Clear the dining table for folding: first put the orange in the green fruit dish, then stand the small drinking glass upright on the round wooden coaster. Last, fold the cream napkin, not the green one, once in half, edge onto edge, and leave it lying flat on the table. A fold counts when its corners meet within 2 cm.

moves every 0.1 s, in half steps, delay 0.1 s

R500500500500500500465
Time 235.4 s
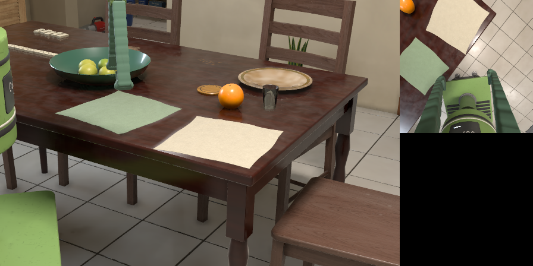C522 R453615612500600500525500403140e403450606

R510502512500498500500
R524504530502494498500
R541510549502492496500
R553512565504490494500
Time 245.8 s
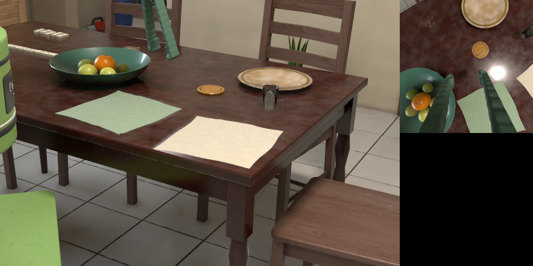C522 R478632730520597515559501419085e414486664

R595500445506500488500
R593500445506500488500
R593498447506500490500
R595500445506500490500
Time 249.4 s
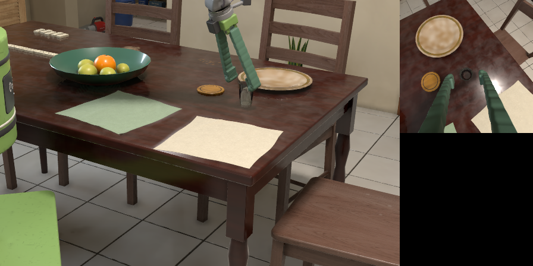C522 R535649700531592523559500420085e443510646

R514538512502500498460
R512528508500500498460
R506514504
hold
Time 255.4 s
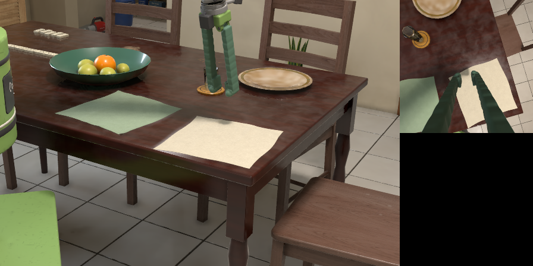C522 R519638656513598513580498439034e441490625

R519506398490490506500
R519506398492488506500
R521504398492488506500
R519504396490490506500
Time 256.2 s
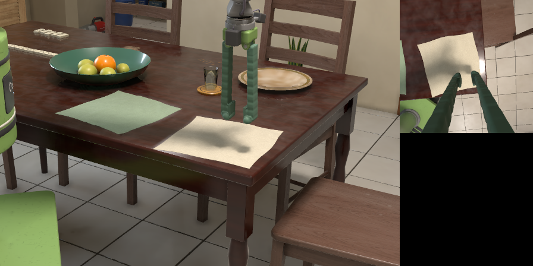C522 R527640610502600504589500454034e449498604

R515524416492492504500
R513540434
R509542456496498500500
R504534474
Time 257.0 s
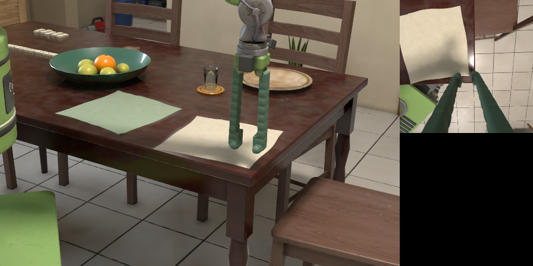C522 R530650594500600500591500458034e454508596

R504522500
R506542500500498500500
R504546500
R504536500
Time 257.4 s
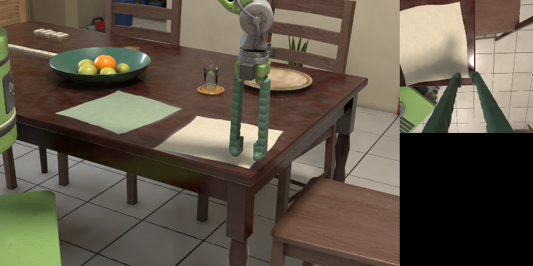C522 R531658594499600500591501459034e456514596

R502526500
R500518500500498498489
R496510502
R490506504500500500478
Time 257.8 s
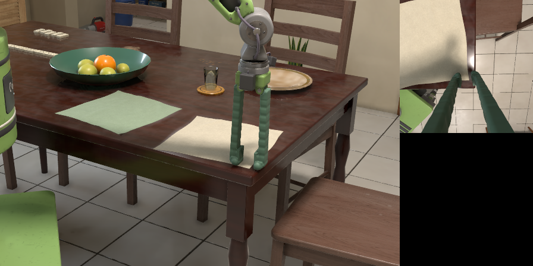C522 R531660594500600500592500460033e456516596

R486506506
R486506506500500500469
R486506506
R488504504
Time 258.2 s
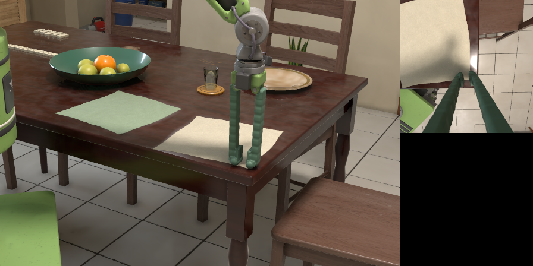C522 R528660595500600500592500460004e456514597

R492504502
hold
hold
hold
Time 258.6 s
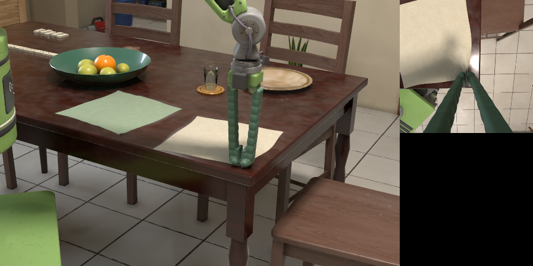C522 R527660595500600500592500460002e455513597

hold
hold
R492484506
R484460512
R472438518
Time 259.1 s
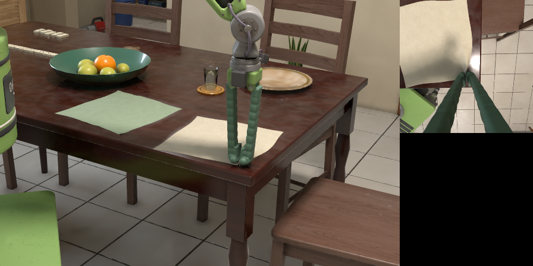C522 R526656597501600500592499460002e454508598

R458432523500502502500
R444438531
R433448535
R423462535
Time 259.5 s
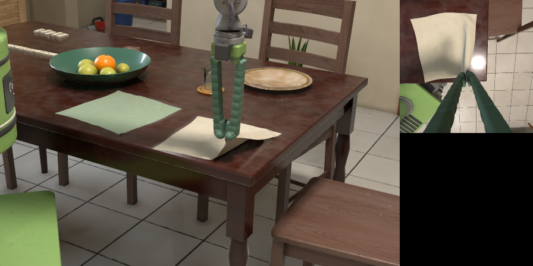C522 R512642604501600500591499459002e446491602

R417478535
R414496533500502502500
R416512531
R422526527
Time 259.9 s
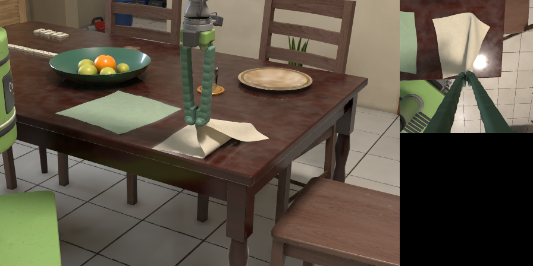C522 R493642612501600499591499458001e438480606

R434538521
R446542515
R458544509
R470542506
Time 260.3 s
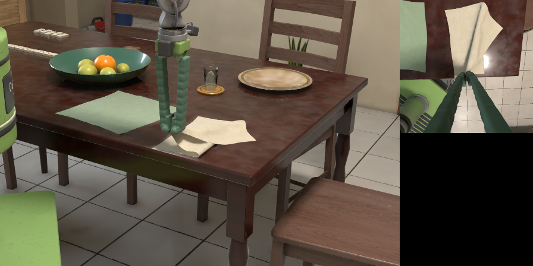C522 R483650615501600500591499458002e439481609

R480540504
R484534502
R486530500
R492518500
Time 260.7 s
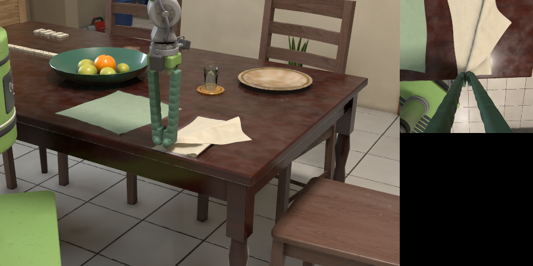C522 R479659615500600500591500458001e442486610

hold
hold
hold
hold
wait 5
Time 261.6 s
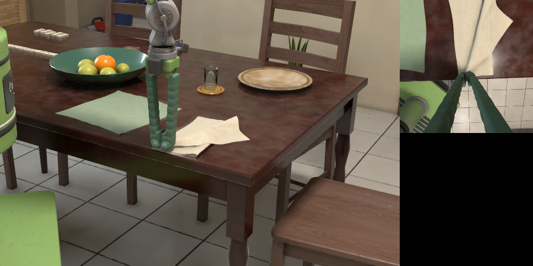C522 R479659615500600500591500458002e442487611

hold
hold
hold
hold
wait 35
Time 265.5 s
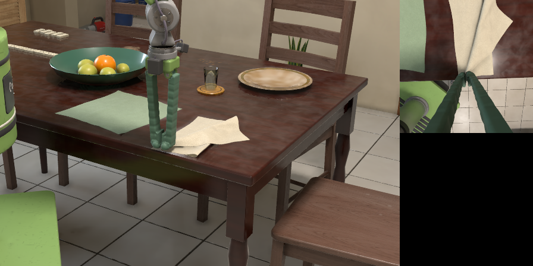C522 R479659615500600500591500458001e442487611

hold
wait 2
R500500500500502500532
hold
hold
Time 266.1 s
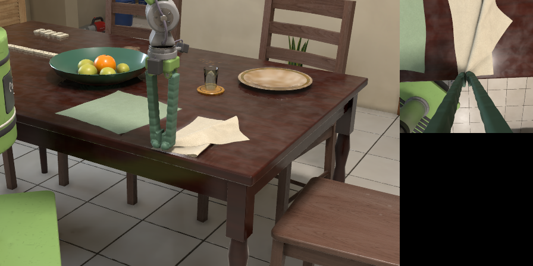C522 R479659615500600500591500458001e442487611

hold
hold
hold
hold
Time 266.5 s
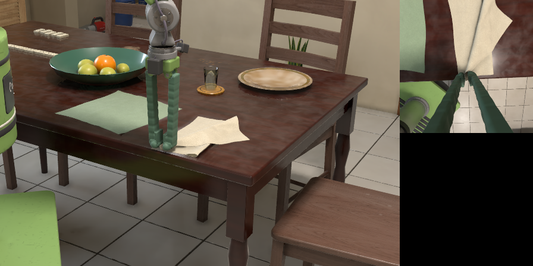C522 R479659615500600500591500458020e442487611

hold
hold
hold
R500490500
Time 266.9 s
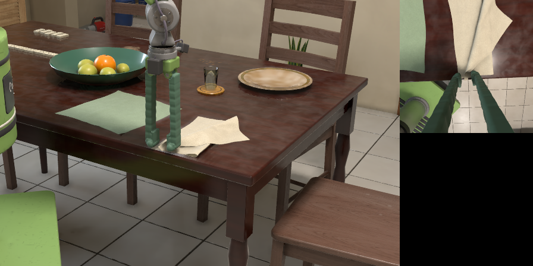C522 R479659615500600500591500458034e442487611

R500470500
R510454504500504500500
R532450512500512500500
R554462521500522502500
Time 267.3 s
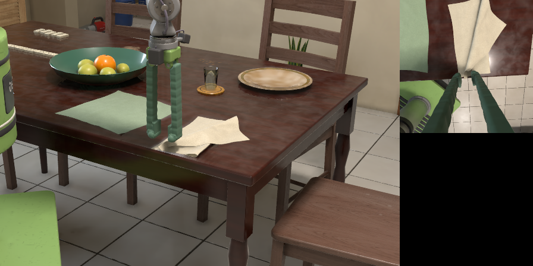C522 R482650616501600500589499454034e439481611

R570484527500530502500
R578500531500532500500
R580504533500534500500
R580504531502534498500
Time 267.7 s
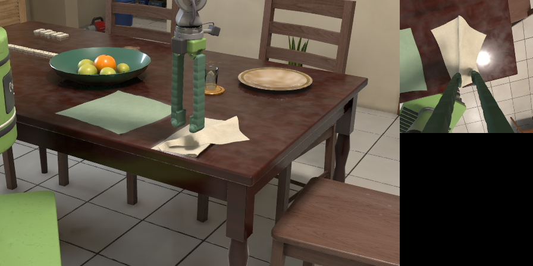C522 R500648624499600499573500431034e443488614

R580504531502534498500
R580502531500534498500
R580502533500534498500
R576504531500532498500
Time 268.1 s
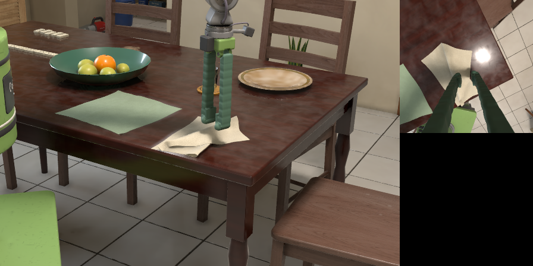C522 R516649630499600499555500416034e449499617

R570504527500528498500
R558502523502524496500
R542502517502518496500
R526502510500512498500
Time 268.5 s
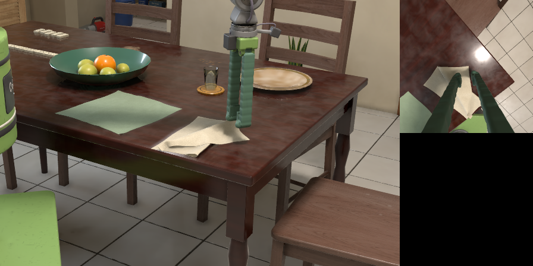C522 R529649634499600500538500408034e453510619

R512502504
hold
hold
hold
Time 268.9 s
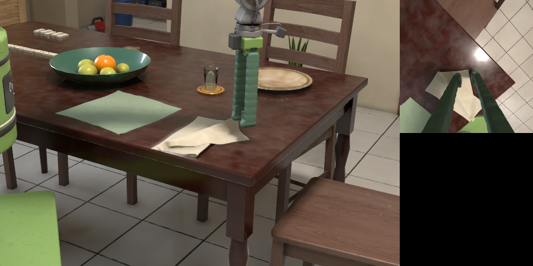C522 R530649635500600500536500407034e453512619

R502522500
R504542498500498498500
R504548498
R504536500502498500500
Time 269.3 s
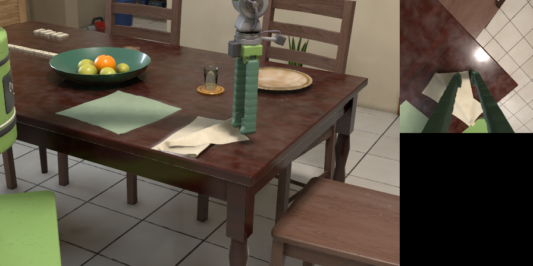C522 R531657635500600499537500407034e454517619

R500524500
R500518500500500500489
R498508506
R496502510500500498478
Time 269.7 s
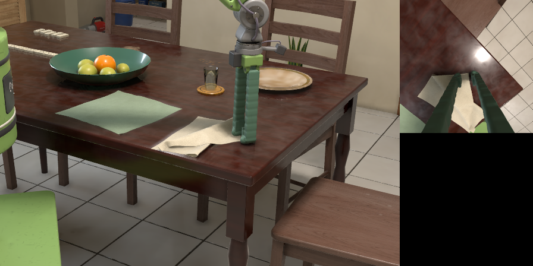C522 R531660635499600500537500407034e455520619

R496502512
R496504512500498500470
R496504512
R494502510
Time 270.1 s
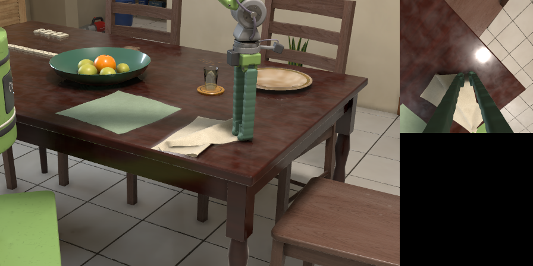C522 R530660638500600500538500408006e455520621

R496502506
R498502504
hold
hold
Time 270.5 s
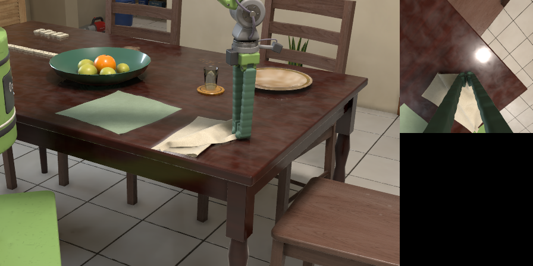C522 R529660639500600500538500408001e455519621

hold
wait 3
R494484502500492500500
R486464508500484500500
R476446516500476500500
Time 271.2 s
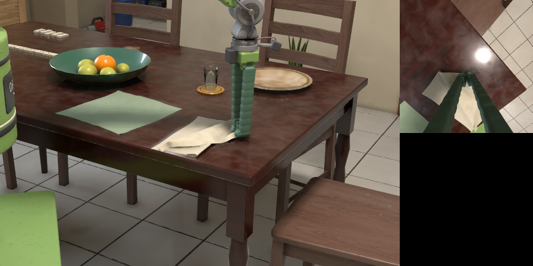C522 R528657640501600500544500410001e453515622

R468440526498470500500
R459446535498468502500
R453454545500466504500
R451470553500466502500
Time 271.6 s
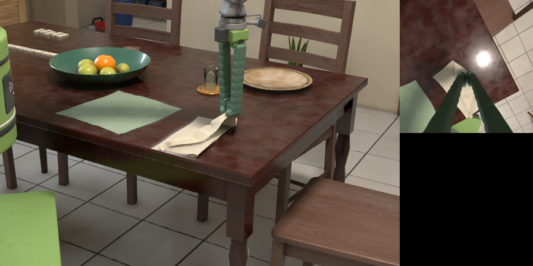C522 R518644649501600500567499426001e447501626

R447486559500468502500
R449504559500468502500
R455520557500468502500
R463534551502470500500
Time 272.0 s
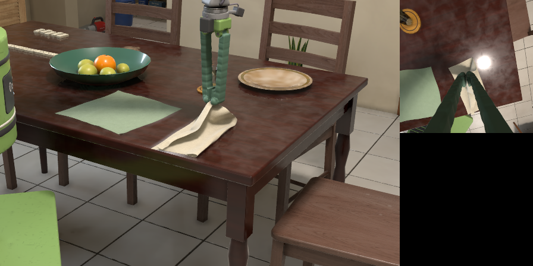C522 R509645660500600499581499442001e442497634

R471542544502474500500
R482542534502482500500
R490540526502490500500
R492538516
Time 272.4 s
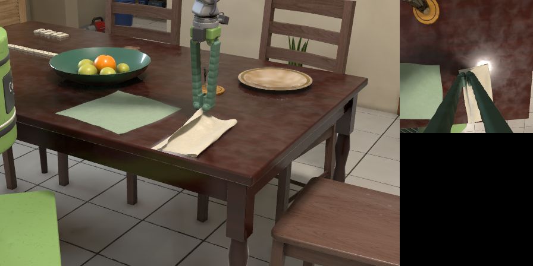C522 R504654668500600500589500454001e443503640

R496534512
R498520508
hold
hold
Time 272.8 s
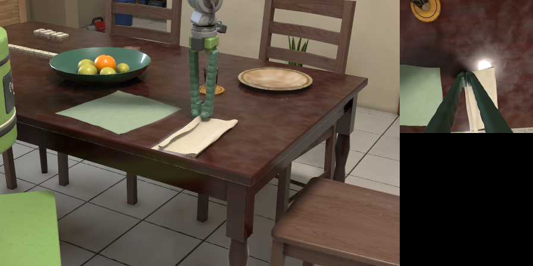C522 R503659670500600500589500454001e443506641

hold
hold
hold
hold
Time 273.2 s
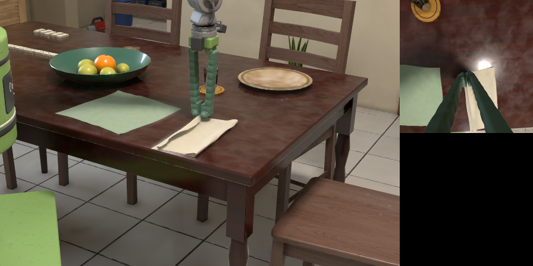C522 R503659670500600500589500454001e443506641

hold
hold
hold
hold
hold
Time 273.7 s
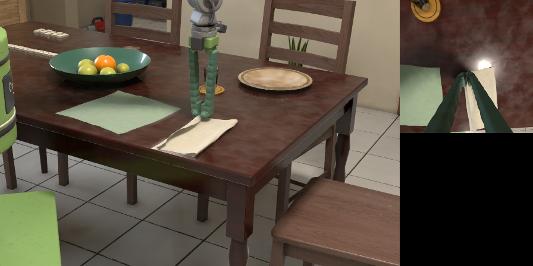C522 R503659670500600500589500454001e443506641

hold
hold
hold
hold
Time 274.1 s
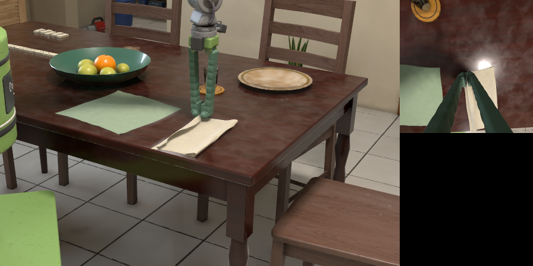C522 R503659670500600500589500454001e443506641

R500502500500498500532
hold
R500500500
hold
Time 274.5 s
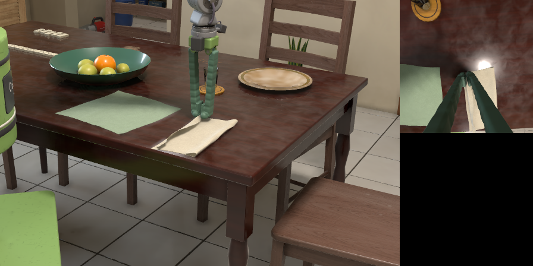C522 R503659670500600500589500455002e443506641

hold
hold
hold
hold
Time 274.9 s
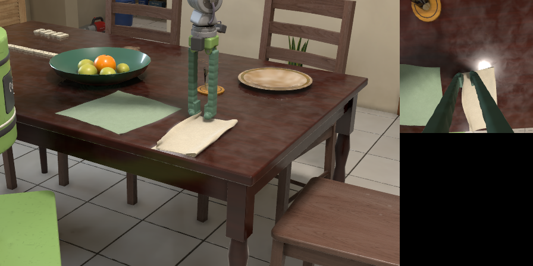C522 R503659670500600500589500455034e443506641

R498500500
R484498506
R470496512
R466496514
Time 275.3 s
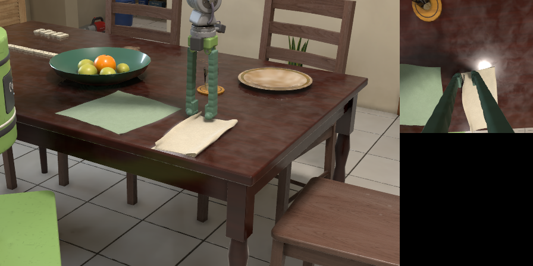C522 R500659671500600500589500455034e442504642

R470500514
R476504512
R482506510
R486508506
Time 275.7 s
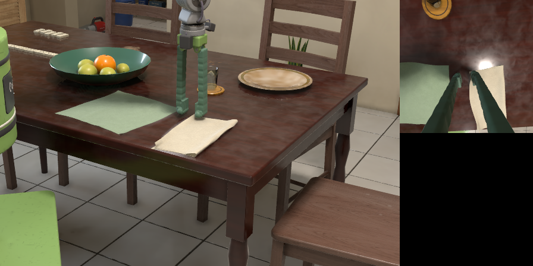C522 R494659674500600500589500455034e440502645

R490512504
hold
hold
hold
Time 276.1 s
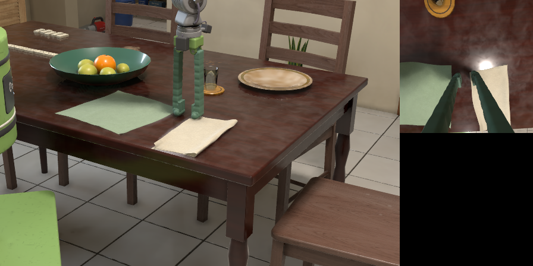C522 R493660674500600500589500455034e440502645

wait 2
R500500500
R500482500
R498462494
R490458468
R479470434
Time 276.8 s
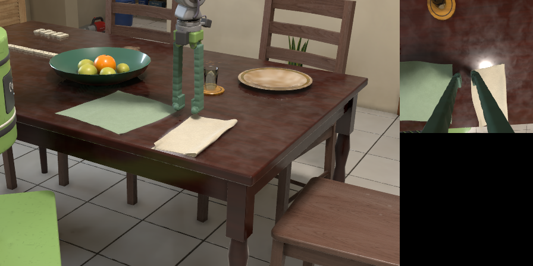C522 R492653669501600500589500455034e438496643

R475482414
R471488406
R469490402
R471490402
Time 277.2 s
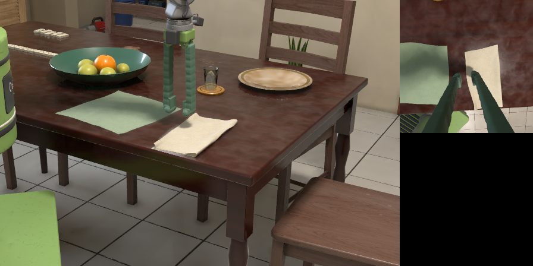C522 R486651651501600501589500455034e437486631

R471492402
R469492404
R471492412
R477492422
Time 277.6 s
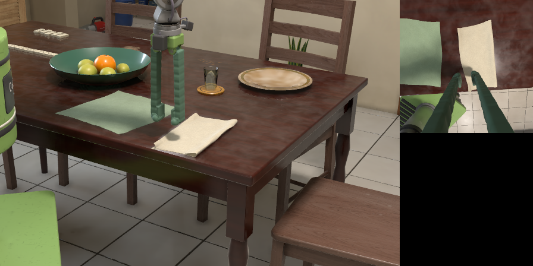C522 R479649630501600501589500455034e436480619

R481496440
R487496458
R492498478
hold
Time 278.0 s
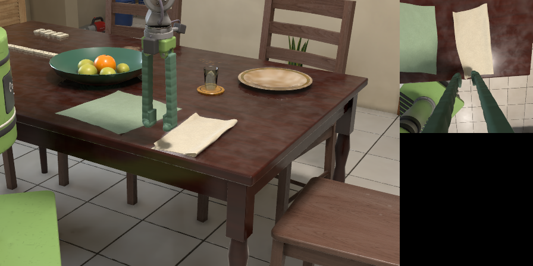C522 R476648620500600501589500455034e436477613

hold
R500500500
R500502498
R500518494
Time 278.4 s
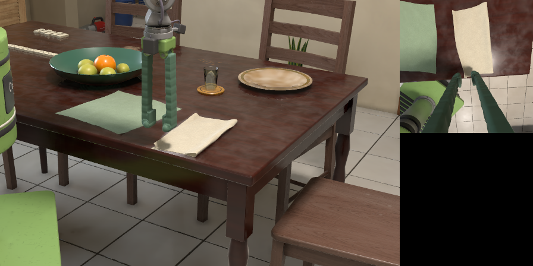C522 R476648620500600500589500455034e436478613

R498538492
R492546496
R486542504
R480526510
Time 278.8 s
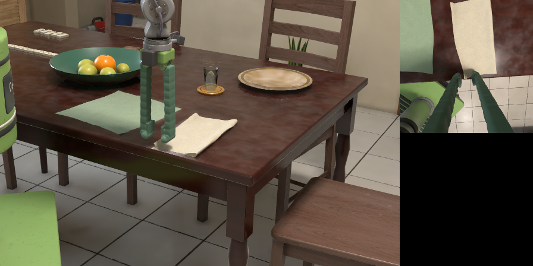C522 R474657619500600500589500455034e440484613

R474512512
R474504512
R478504512
R484510508
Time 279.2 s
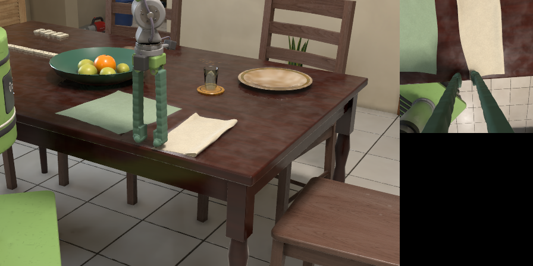C522 R469659622500600500589500455034e440484616

R492512504
R498508502
hold
hold
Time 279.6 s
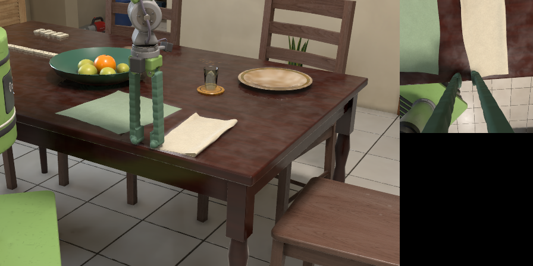C522 R468660623501600500589500455034e440485617

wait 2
R498500500
R498486500
R500464500
R506440500
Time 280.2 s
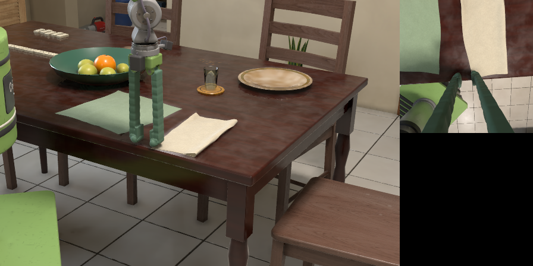C522 R468655623500600500589500455034e438482616

R510426500
R516418502
R520414502
R520420502
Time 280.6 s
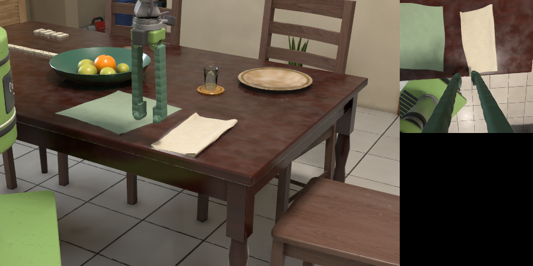C522 R471639623501600500589499455034e428469614

R518432502
R514448500
R508464500
R504482500
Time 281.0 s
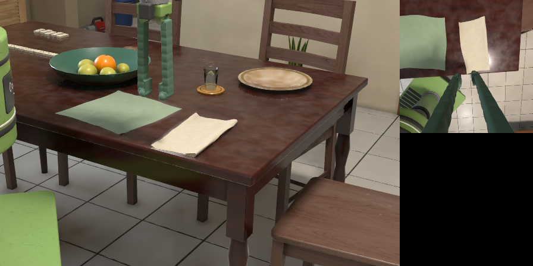C522 R474626623500600500589500455034e421463612

R502494502
hold
R500500500
hold
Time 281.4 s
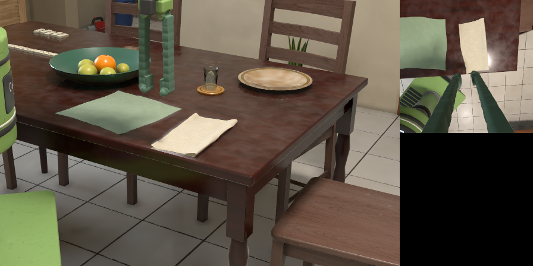C522 R474625623500600500589500455034e421463612

hold
hold
hold
hold
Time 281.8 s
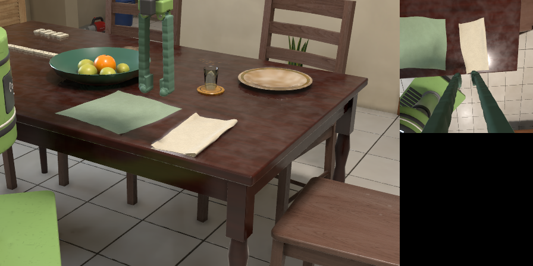C522 R474626623500600500589500455034e421463612

hold
hold
